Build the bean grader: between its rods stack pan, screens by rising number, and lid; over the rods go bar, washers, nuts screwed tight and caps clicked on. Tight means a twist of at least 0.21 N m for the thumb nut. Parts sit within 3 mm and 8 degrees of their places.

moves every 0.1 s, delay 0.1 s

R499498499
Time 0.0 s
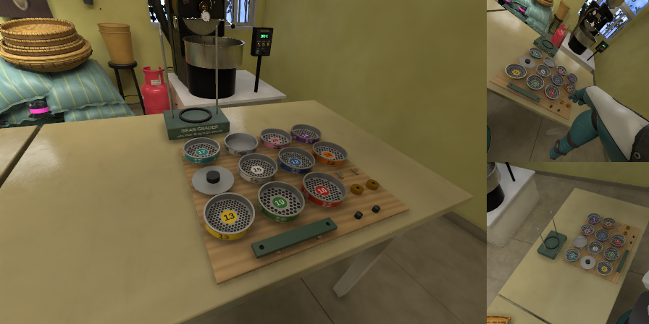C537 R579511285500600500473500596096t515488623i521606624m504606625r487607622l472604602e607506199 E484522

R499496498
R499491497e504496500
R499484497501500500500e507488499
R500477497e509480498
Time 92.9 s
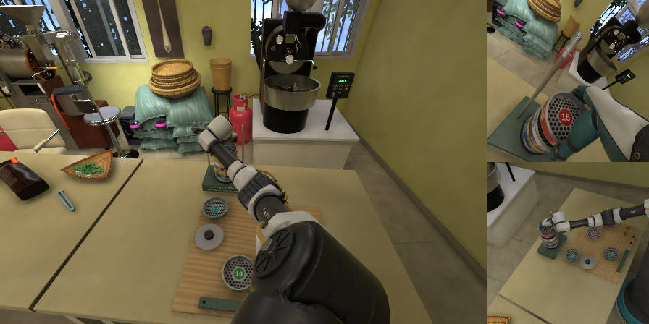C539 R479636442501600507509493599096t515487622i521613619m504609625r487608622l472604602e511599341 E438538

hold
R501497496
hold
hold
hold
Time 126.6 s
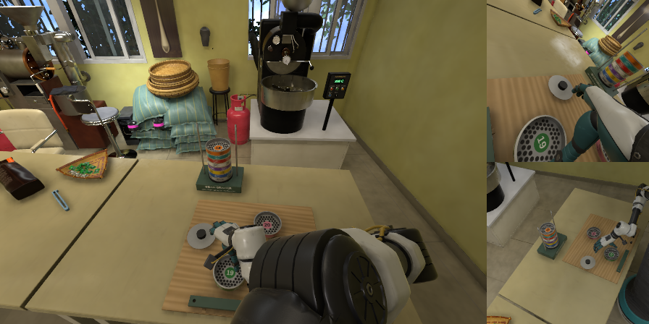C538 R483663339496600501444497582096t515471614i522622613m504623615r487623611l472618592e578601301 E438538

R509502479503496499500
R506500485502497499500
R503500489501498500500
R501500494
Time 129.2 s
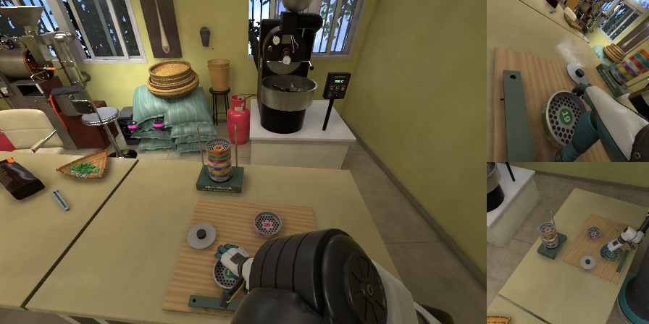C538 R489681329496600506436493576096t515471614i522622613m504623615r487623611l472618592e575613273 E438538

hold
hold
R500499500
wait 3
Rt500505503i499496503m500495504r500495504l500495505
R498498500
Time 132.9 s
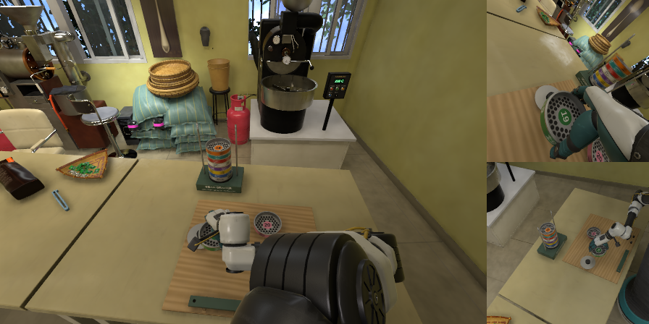C538 R477657349497600506452494587096t515489623i521614619m504610625r487606622l472604603e567609308 E438538

R483470547501512500500
R487469548501513500500
R489468548500513500500
R492467547501512500500
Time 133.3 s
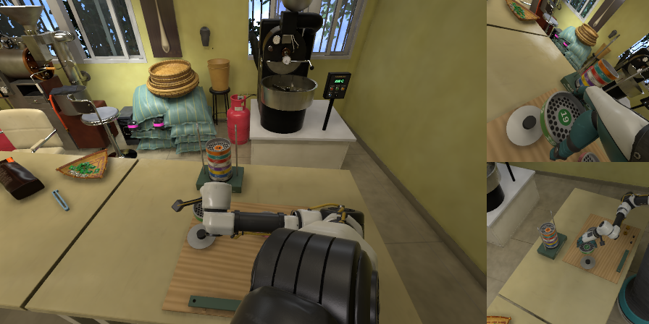C538 R469644371499600507470493595096t515487622i521613620m504609625r487606622l472604603e556606323 E438538

R494465547501512500500
R496465547501512500500
R497465548501512500500
R497468548501511500500
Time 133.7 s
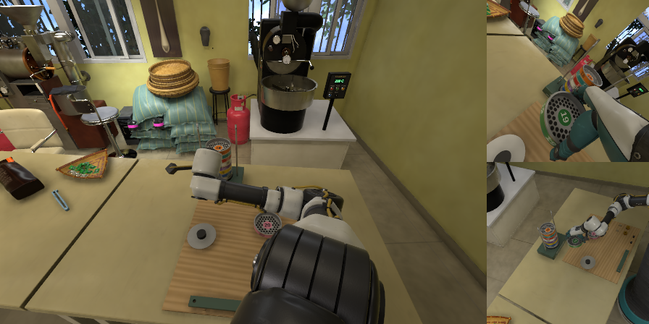C538 R467633388500600507484493599096t514486622i521613620m504608625r487606622l472604603e545602333 E438538

R498469550501510500500
R500473551501509499500
R503478553501508499500
R506484553501507500500
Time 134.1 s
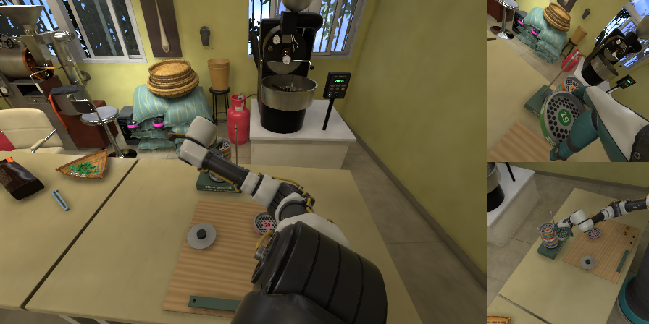C538 R467620411501600506501494600096t514486622i521613620m504608625r487606622l472604603e527603337 E438538

R508489554501505500500
R508494552
R506498547502501499500
R503506532
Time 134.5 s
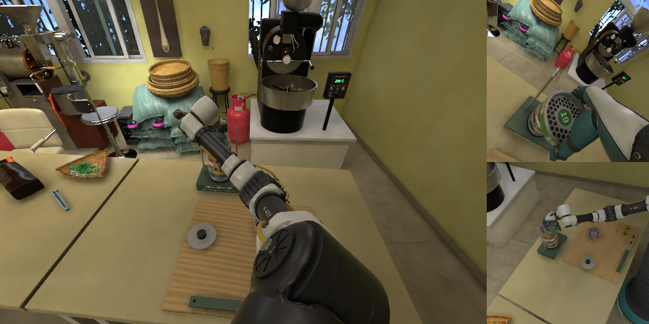C539 R470615433501600505508495600096t514486622i521613620m504608625r487606622l472604603e510597342 E438538

R501512516
R501511505
hold
hold
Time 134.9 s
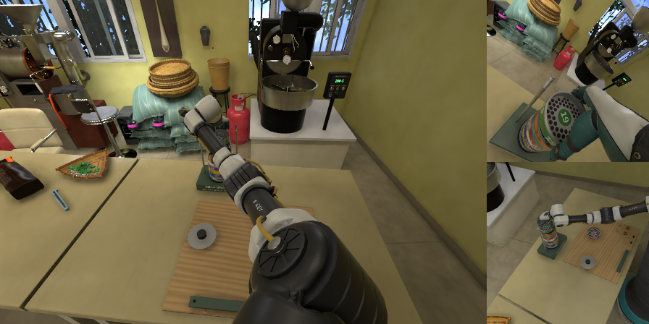C539 R471619442502600506508494599096t514486622i521613620m504608625r487606622l472604603e502592343 E438538

hold
hold
hold
R501497497
R502497496
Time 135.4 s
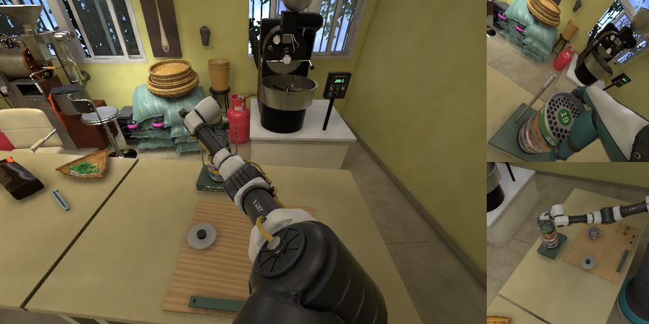C539 R471620443502600507508493599096t514486622i521613620m504608625r487606622l472604603e502593343 E438538

hold
hold
hold
R502502499
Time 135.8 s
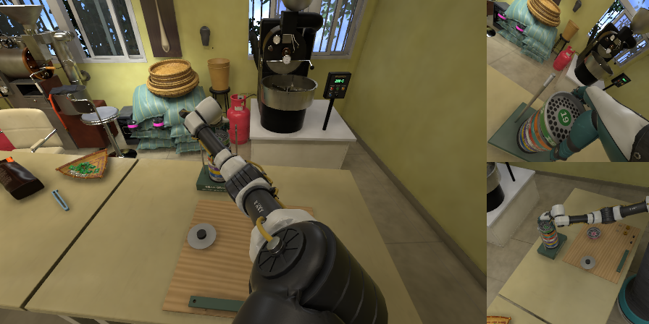C539 R471620442502600507508493599096t514486622i521613620m504608625r487606622l472604603e503593343 E438538

R503507499
R503509499
R502508499
R501507498t499510502i499493502m502488501
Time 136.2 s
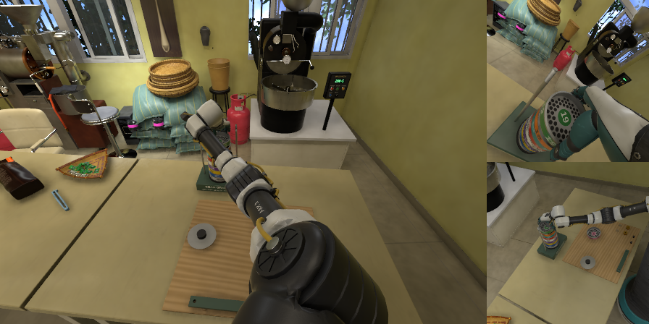C539 R472623443502600507508493599096t514486622i521613620m504608625r487606622l472604603e503594343 E438538

R501506498
hold
R500500498
hold
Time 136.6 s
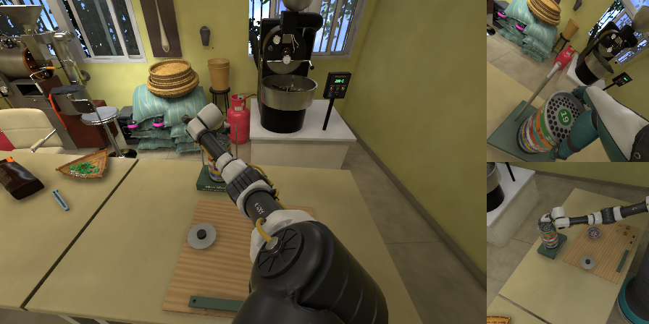C539 R472625443502600507508493599096t515488622i521613619m504609625r487606622l472604603e503595342 E438538

hold
R501499497
R502499497
Ri499491503m501486502
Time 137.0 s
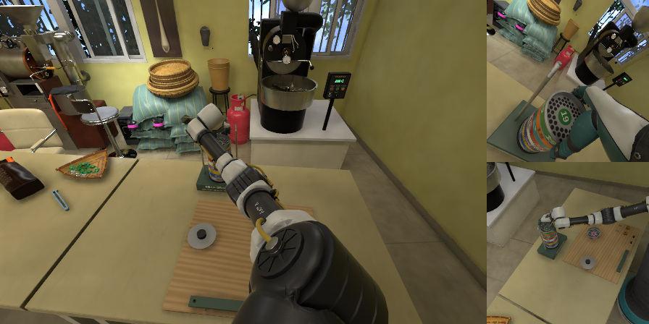C538 R472626443502600507508493599096t515489623i521614619m504610625r487606622l472604603e503595342 E438538

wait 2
Rt499504501i499496502m501493502
R501498498t500501500i500501500m501500500
Rt500498500i500502499m500502499r500502499l500502499
R501497498t500496499i500503497m500504497r500505498l500504497
R501489498t500491497i499509492m500509493r500509495l500510493
R501479496t500482489i499515487m500512489r500512492l500514489
R499470486500501501500i500512491m500509492
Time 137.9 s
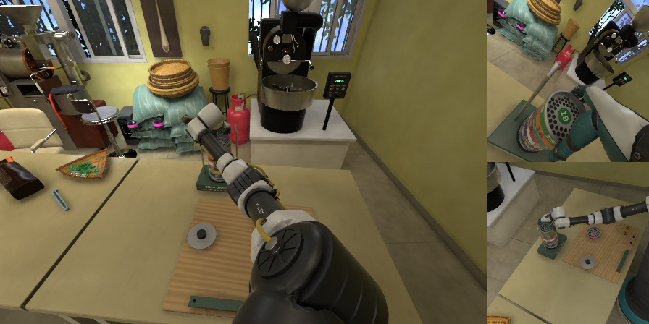C539 R472625442502600507508493599096t515484621i521618616m504615622r487611620l472607601e504595342 E438538

R496468472t501491493i500505496r500509494
R494475457500502500500t500498498i500497503m500501500
R493486447i500493506
R494495441499503500500i500493506m500499501
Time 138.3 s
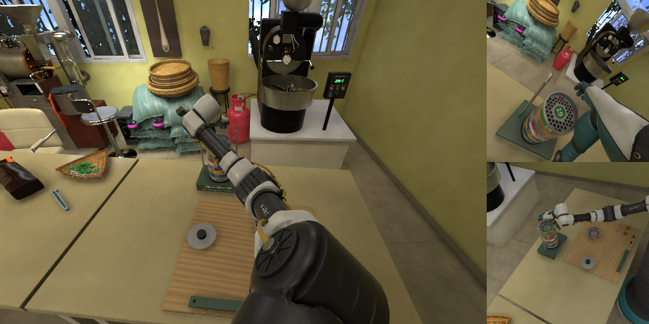C539 R471614433501600508510492599096t516469612i521629608m504624614r487622612l472618592e510597342 E438538

R496500441499504500500
R502509444499506500500
R508519448499507500500
R516530459499509500500
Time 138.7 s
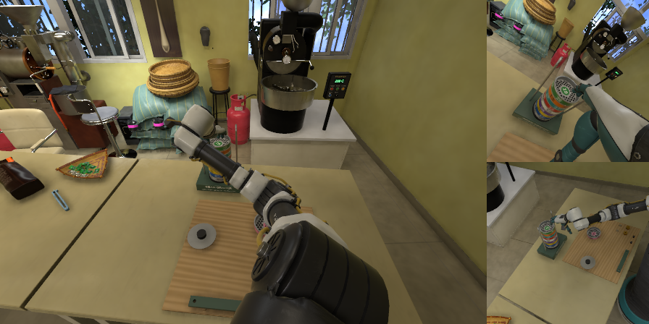C538 R469614411502600508515492598096t516470613i521622613m504623615r487623611l472618592e523604338 E438538

R523539469499510500500
R528544476498509500500
R528545477499508501500
R528543476499507501500
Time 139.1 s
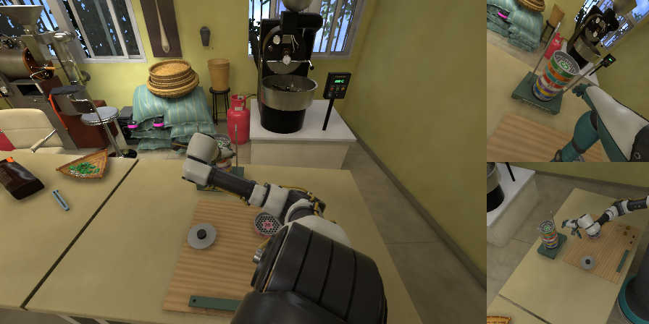C538 R478629398503600507527492596096t516470613i521622613m504623615r487623611l472618592e539605333 E438538

R528542475499507500500
R527542474499506500500
R526542473500505500500
R526540474500505500500
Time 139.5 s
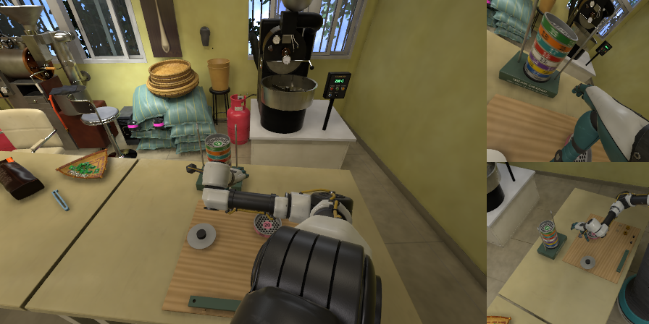C538 R489647388502600506536493593096t516470613i521622613m504623615r487623611l472618592e553602328 E438538

R524537475500504500500
R519530480499503500500
R513521486
R506510493500501499500
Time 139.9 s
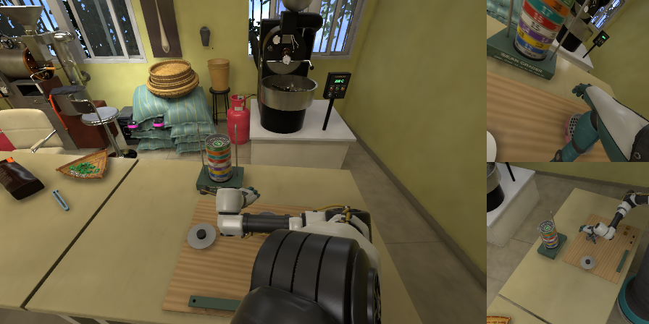C538 R498662379502600506542493591096t516470613i521622613m504623615r487623611l472618592e560606319 E438538

R502503497
hold
hold
hold
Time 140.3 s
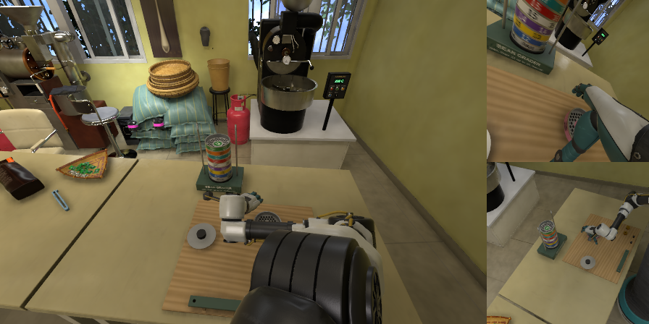C538 R501665377503600506542493590096t516470613i521622613m504623615r487623611l472618592e561607317 E438538

hold
R498499500
R497499501
hold
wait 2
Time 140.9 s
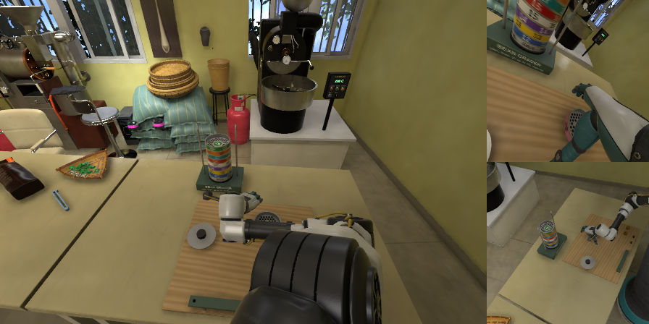C538 R500665377503600506542493590096t516470613i521622613m504623615r487623611l472618592e561608317 E438538

B498499500
B490496500
B479492500
R503498499500500501500 B470489500
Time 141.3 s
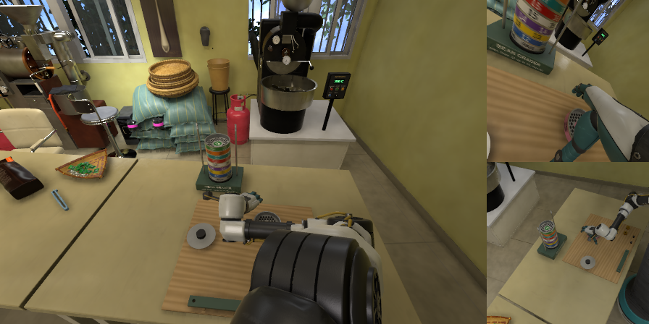C538 R501665377504600506542493590096t516470613i521622613m504623615r487623611l472618592e563608316 E438538

R505498498 B465487500
B465487500
B471489500
B479492500
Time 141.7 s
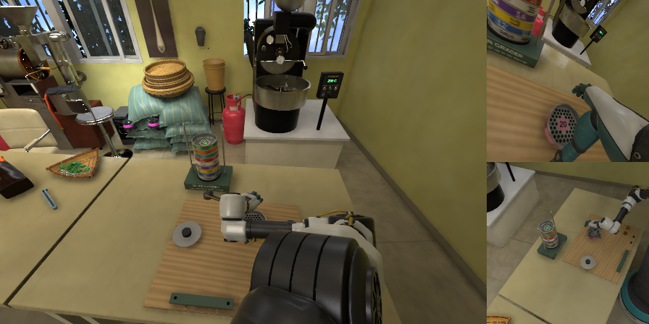C538 R500665378503600506542494590096t516470613i521622613m504623615r487623611l472618592e560607317 E438538

B491496500
hold
hold
hold
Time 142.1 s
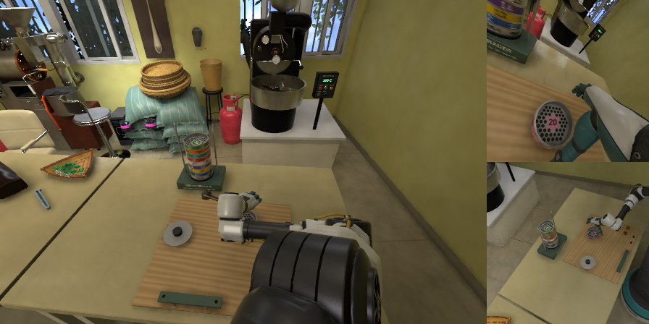C538 R498665378503600506542494590096t516470613i521622613m504623615r487623611l472618592e558609316 E438538

hold
hold
hold
hold
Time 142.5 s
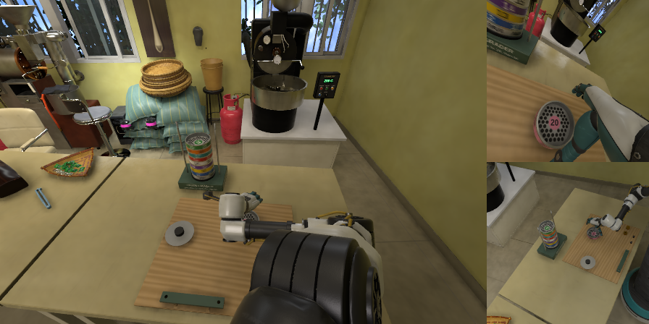C538 R500665377503600506542494590096t516470613i521622613m504623615r487623611l472618592e562608317 E438538

hold
hold
hold
R500506500
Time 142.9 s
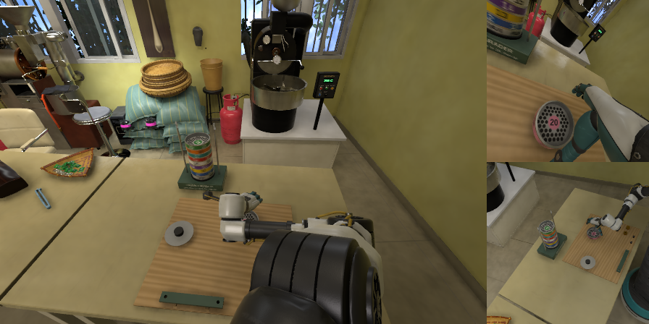C538 R500665377503600506542494590096t516470613i521622613m504623615r487623611l472618592e561608317 E438538

R501514500
R501520500
R500521499
R500521499
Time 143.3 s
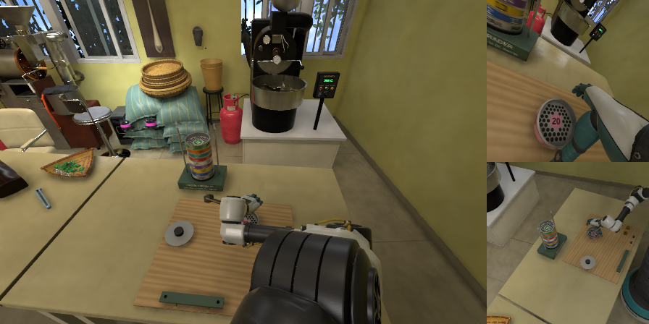C538 R500670378503600506542494590096t516470613i521622613m504623615r487623611l472618592e559612313 E438538

R499519499
R499517500
R499514500
R499508499
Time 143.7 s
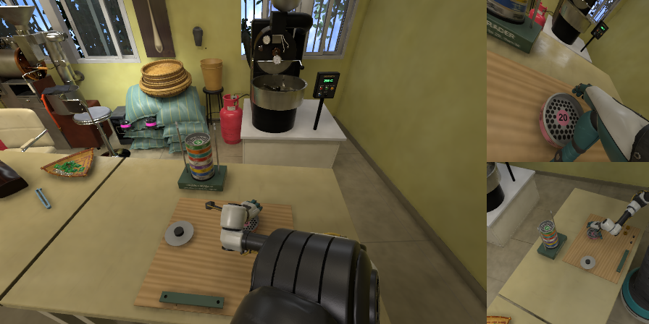C538 R501678378503600506542494590096t516470613i521622613m504623615r487623611l472618592e556618307 E438538

R499502499
hold
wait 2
R499499499500500499500
R500499499
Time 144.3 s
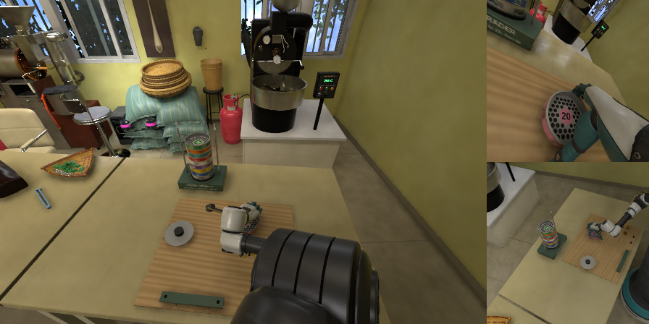C538 R501681378503600506542494590096t516470613i521622613m504623615r487623611l472618592e554620306 E438538

hold
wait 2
Rt499504502i500496503m500494504r500494504l500495505
hold
Rt500504502i500496503l500495505
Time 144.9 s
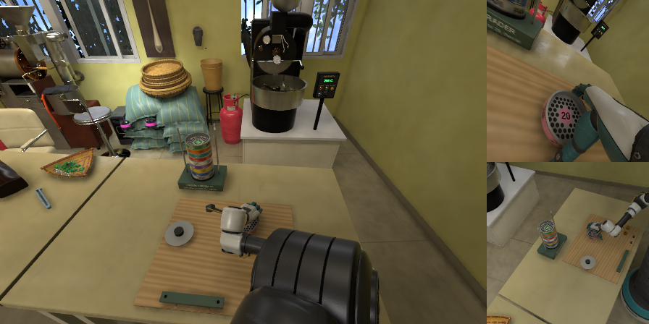C538 R501681378504600506542493590096t515472614i521620615m504620617r487621613l472615594e554620306 E438538

Rt500503502i500496503m500495503r500495503l500495504
Rt500503502i500496503m500495503r500496503l500490507
Rt500503502i501500500m500495503r500496503l500496503
Rt500504502i500501499m500495503r500496503l500493504
